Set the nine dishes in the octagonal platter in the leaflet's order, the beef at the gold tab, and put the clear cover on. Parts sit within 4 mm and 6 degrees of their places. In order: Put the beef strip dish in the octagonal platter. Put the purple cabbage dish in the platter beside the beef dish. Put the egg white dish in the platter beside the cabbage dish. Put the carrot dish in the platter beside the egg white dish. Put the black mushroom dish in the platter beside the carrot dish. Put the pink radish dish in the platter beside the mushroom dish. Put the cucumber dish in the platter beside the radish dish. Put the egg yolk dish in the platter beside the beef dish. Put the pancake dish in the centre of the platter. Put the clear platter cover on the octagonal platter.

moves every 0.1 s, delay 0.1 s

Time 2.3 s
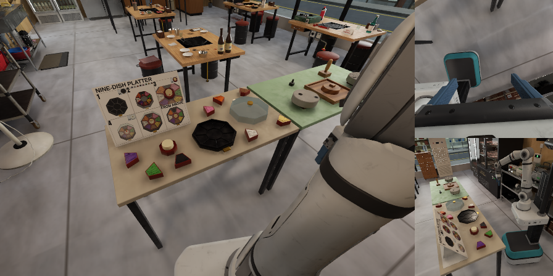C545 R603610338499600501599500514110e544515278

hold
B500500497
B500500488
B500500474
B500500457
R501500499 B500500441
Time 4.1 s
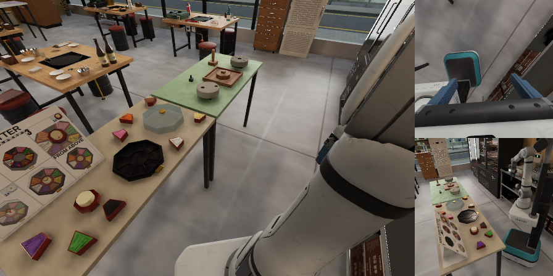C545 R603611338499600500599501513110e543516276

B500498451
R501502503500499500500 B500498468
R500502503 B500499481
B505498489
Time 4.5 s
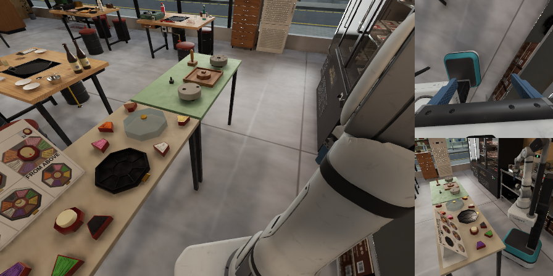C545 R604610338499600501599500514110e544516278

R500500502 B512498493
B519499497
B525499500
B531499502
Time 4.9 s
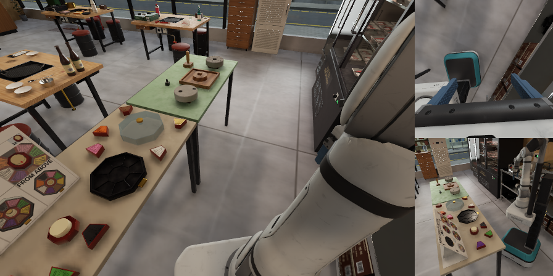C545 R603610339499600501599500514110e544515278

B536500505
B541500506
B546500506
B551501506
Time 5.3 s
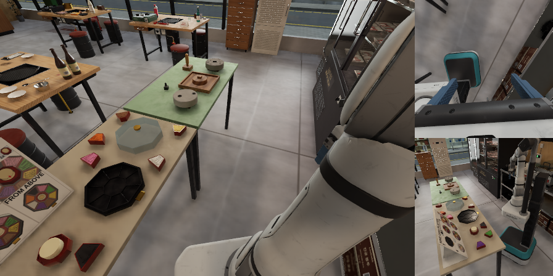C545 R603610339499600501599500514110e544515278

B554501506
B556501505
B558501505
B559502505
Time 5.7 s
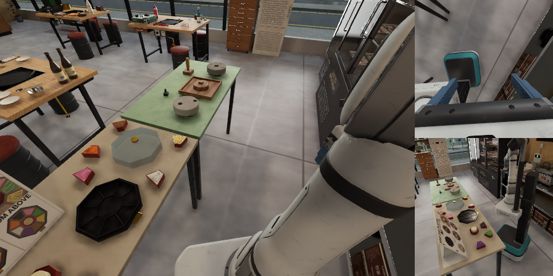C545 R603610339499600501599500514110e544515278

B559502505
B558502505
B556502504
B554502503
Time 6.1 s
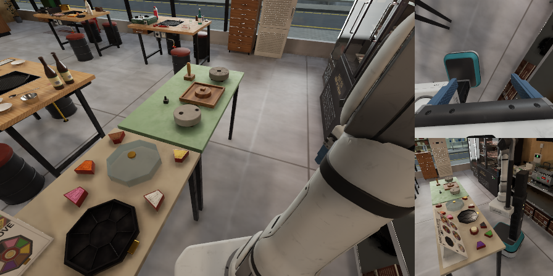C545 R603610338499600501599500514110e544516278

B551502502
B548503501
B543503499
B538503497
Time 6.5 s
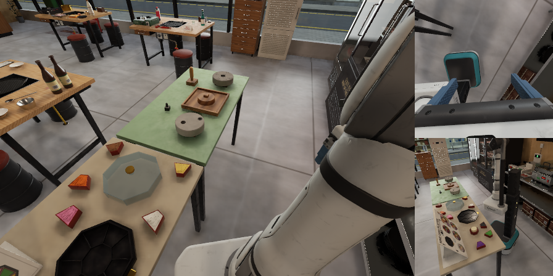C545 R603610338499600501599500514110e544516277

B533503495
B527503494
B520503493
B513503493
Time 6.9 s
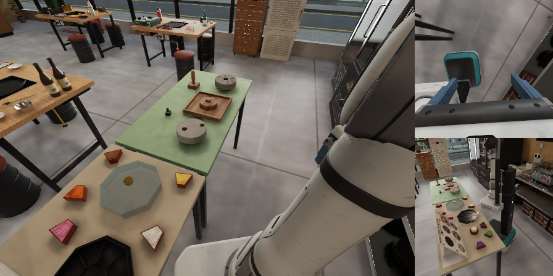C545 R603610338499600501599500514110e544516278

B507503493
B502503495
B500503503
B500502514
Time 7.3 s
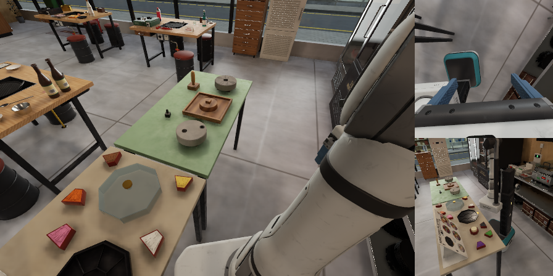C545 R603610339499600501599500514110e544516278

B500502528
R499500501 B500502544
B500502559
B500503572
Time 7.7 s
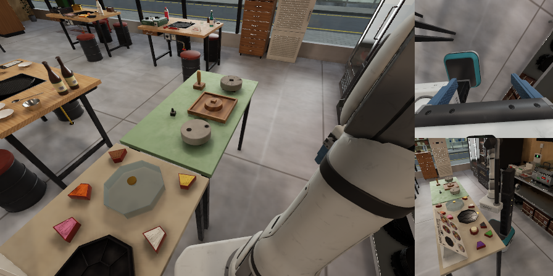C545 R603610339499600501599500514110e544516278

R499500501 B500502582
B500503593
R499500500 B501503601
B501502609
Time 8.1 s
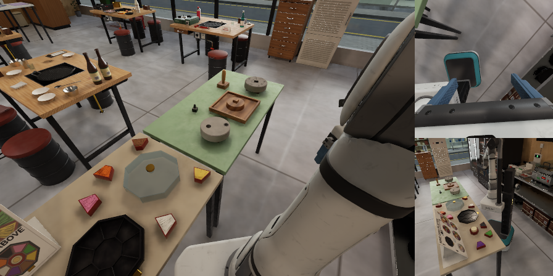C545 R603610339499600501599500514110e544516278

R500500500500499500500 B500502614
B502504617
B501502620
B499500622
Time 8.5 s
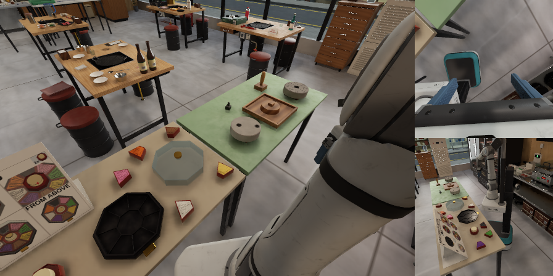C545 R603610339500600501599500515110e545515277

B500505618
B501505615
B497500608
B500505603
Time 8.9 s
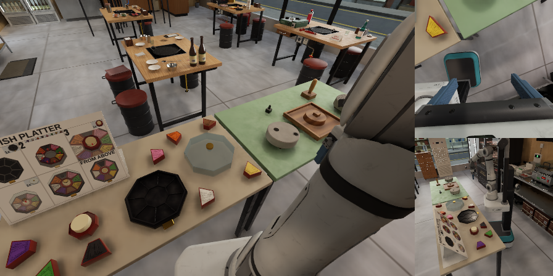C545 R602610339499600501599501515110e542516279

B500507593
B497501580
B497504577
B498506572
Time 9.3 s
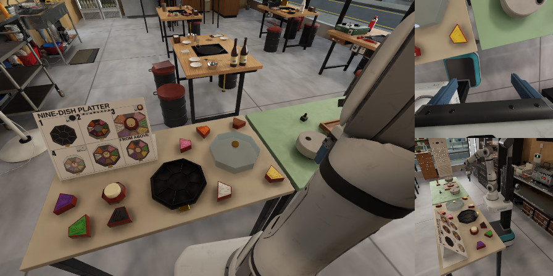C545 R602610339499600501599501515110e542516279

R497500502 B496504567
R506500496 B497505561
R500500500500501500500 B499507549
B499506538
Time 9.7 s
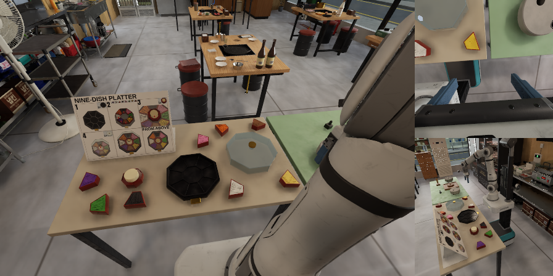C545 R603610339500600501599500514110e545515277

R503500498 B499505528
hold
hold
R501500500
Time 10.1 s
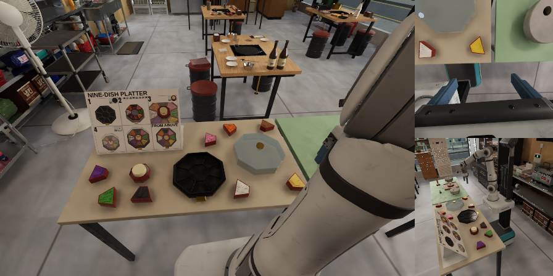C545 R603610338500600501599500514110e544515277

hold
R500500499
hold
hold
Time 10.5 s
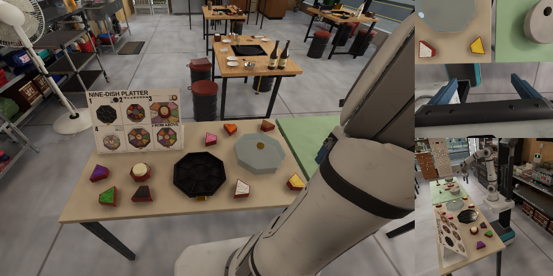C545 R603610338500600501599500514110e544516278

hold
R498502507500499500466 B500500500
R497504516
R495506526500497500500
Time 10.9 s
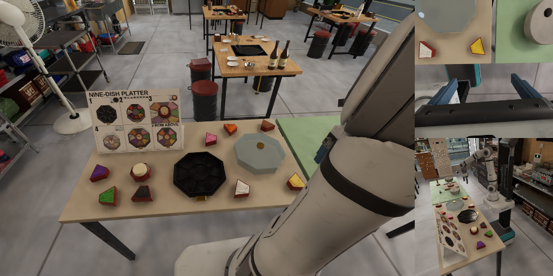C545 R603611341500600501599500515107e545516280

R494507532500496500500
R493509539500495500500
R492510543500494500500
R490510546501493500500
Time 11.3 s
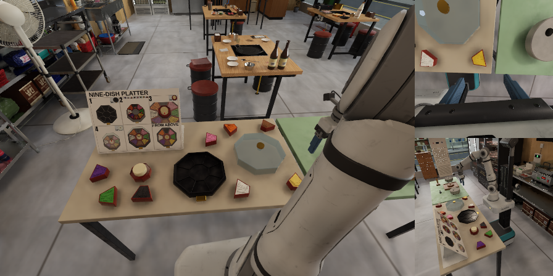C545 R600614357500600500598500522076e550518289

R489510547501492500500
R489511547501492500500
R490512548500491500500
R490512546500491500500
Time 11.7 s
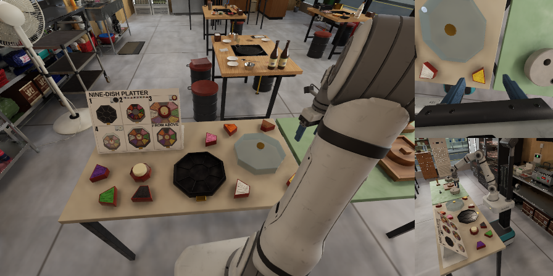C545 R595619376500600501594500533076e554523303

R490512544501490500500
R491512544501490501500
R491513545501491501500
R492515545500491500500
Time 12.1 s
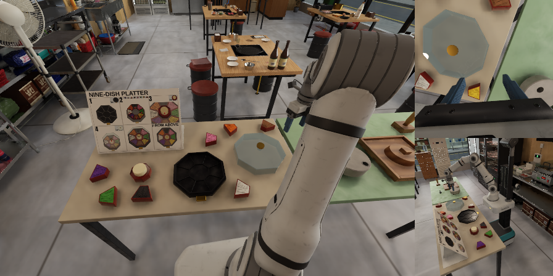C545 R592624395499600501589501546076e557530317

R492517544500491500500
R492518544501491500500
R493519544501491500500
R494520543501491500500
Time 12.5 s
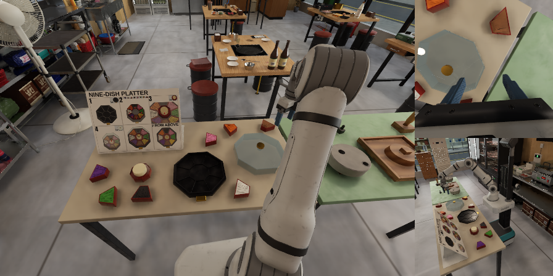C545 R588631413499600500582501557076e559541332

R495522542501492500500
R495523541501493500500
R495524540501493500500
R496522537500494500500
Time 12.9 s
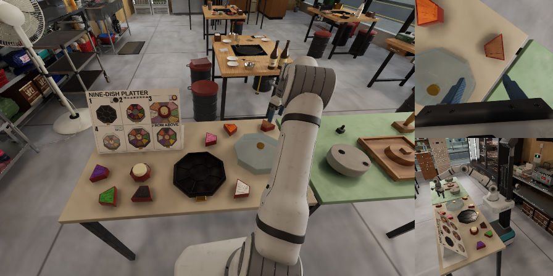C545 R586641431499600500575501566076e560556346

R497520533500495500500
R497515525501497500500
R497511517501498500500
R499504509
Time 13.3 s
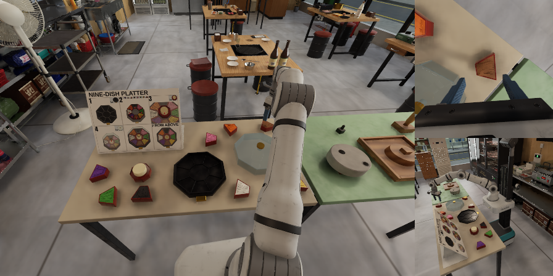C545 R585648441499600500572501570076e560569355

hold
hold
R500500500
hold
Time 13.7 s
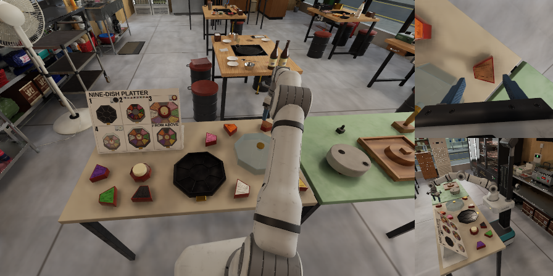C545 R585648443499600501571501570076e560571356

hold
R500503499
R500508499
R500514499500499500500
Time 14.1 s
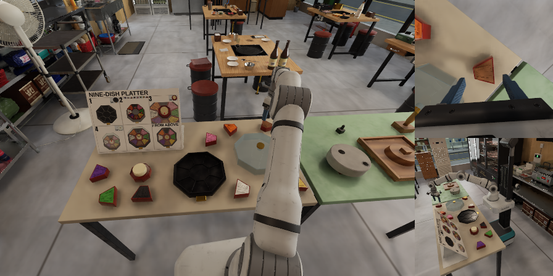C545 R585650442499600501571501570076e560571356

R500518499
R500521499500498500500
R500523499
R500522499
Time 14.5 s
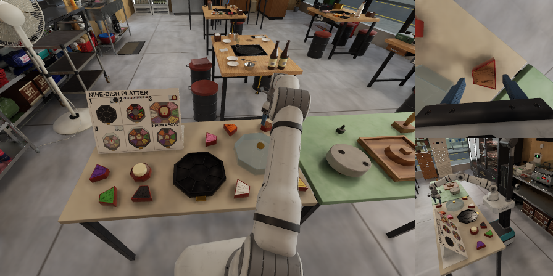C545 R585658442499600500570501572076e561574357

R500520499
R500515500
R500510500
R500505500
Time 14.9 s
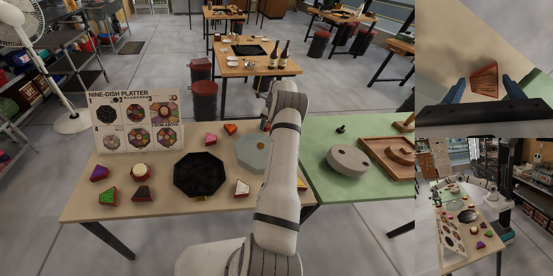C545 R585665442499600500570501572076e561576358

hold
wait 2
R500499500500500500472
hold
hold
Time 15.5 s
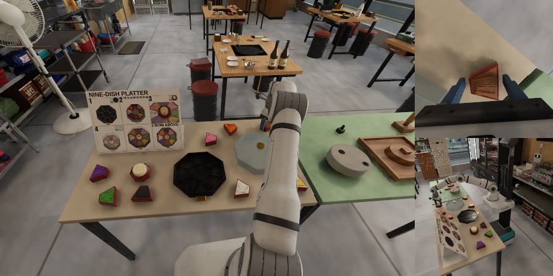C545 R585665442499600501570501572073e561577358

hold
hold
hold
hold
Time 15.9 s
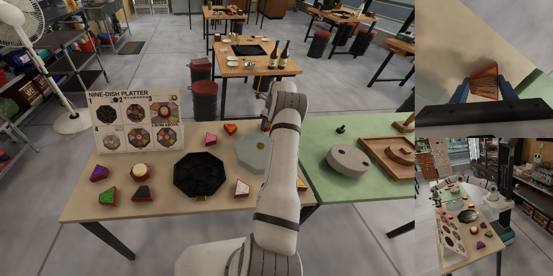C545 R585665442499600500570501572055e561577358

hold
R500500500500500500490
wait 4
R499492500
R499482500
R500471500
R500464499500502499500
R496459494500507500500
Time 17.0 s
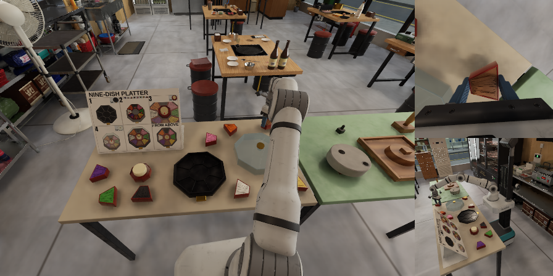C545 R585657442499600501570500571055e560572356

R489458487500512500500
R480466479500515500500
R473478473500517500500
R470490469500518500500
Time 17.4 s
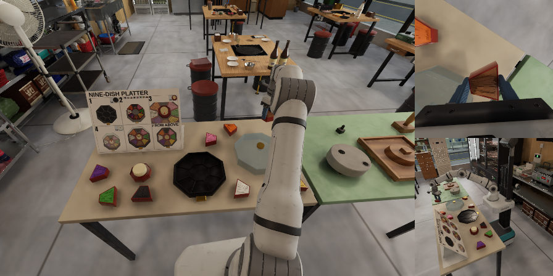C545 R579642436499600501582500558055e555557348

R472496468500519500500
R473499470499519500500
R475500471499518500500
R476499472499518501500
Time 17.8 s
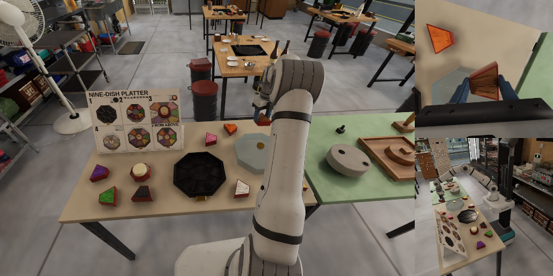C545 R567641423500600501594500534055e549544339

R477498473500518501500
R478498474500518500500
R478499474500518500500
R479499474500518500500
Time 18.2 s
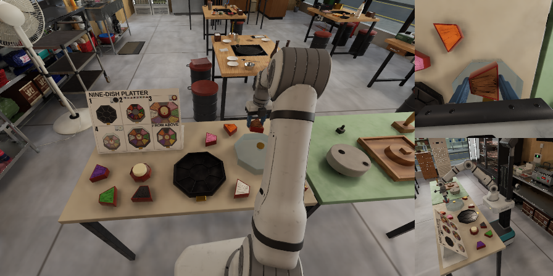C545 R558640412500600501600500508055e545537331

R480499474500518500500
R479500475499519500500
R479500476499519501500
R479499477500518501500
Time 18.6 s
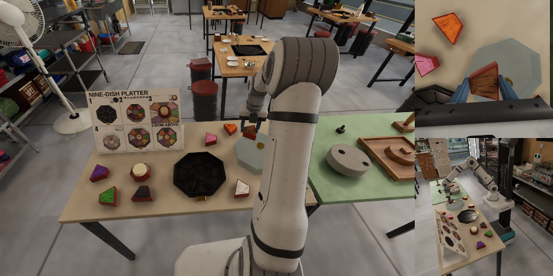C545 R549641402501600501598500481055e540531324

R480498476500518500500
R479498477500518500500
R478499478500518500500
R478499478500518500500
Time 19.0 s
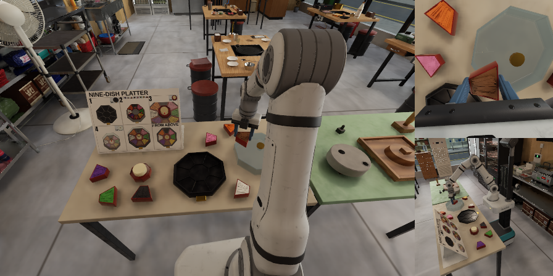C545 R540640393501600502590500456055e537527317

R478500477500518500500
R478501477499518501500
R478501477499518501500
R477501477500519500500
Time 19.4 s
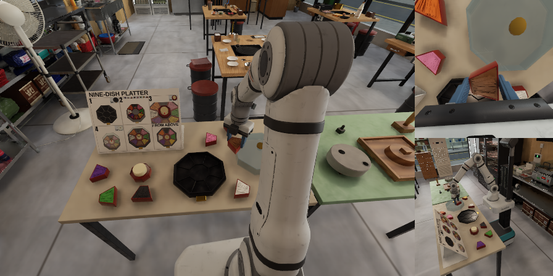C545 R531641383501600501575500434055e533524310

R476501475500519500500
R475501474500518500500
R475501473500518500500
R474502473500518500500
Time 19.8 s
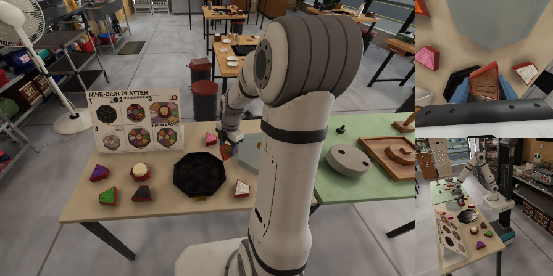C545 R521641373502600501555500416055e530521303

R473502473500518501500
R471502470499518501500
R469502467499518501500
R468504466500518500500
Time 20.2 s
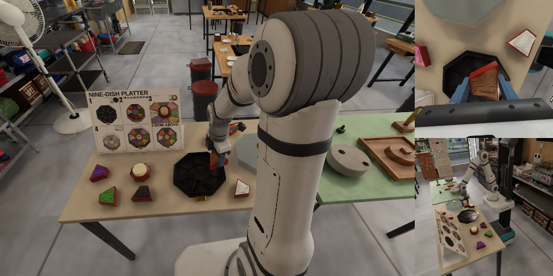C545 R509642361501600500531500405055e527519296

R469508467500516500500
R475517474500512501500
R483524483499507501500
R491525493
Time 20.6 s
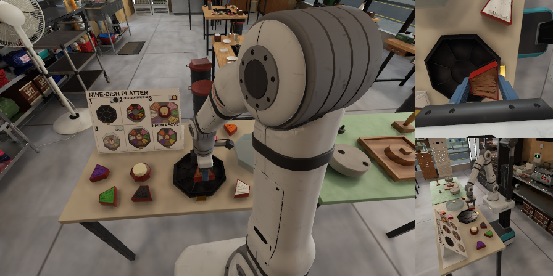C545 R498647349501600500511500401055e523519295

R496521498500501500500
R500512500
hold
hold
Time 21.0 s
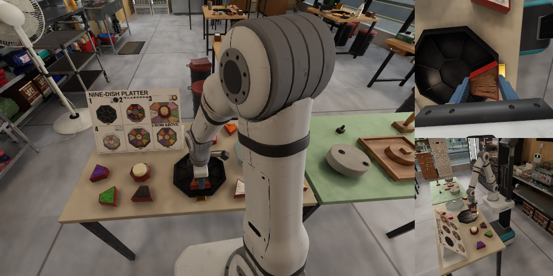C545 R497655348501600500510500400055e520521300

hold
R499501500
R499504500
R499507501
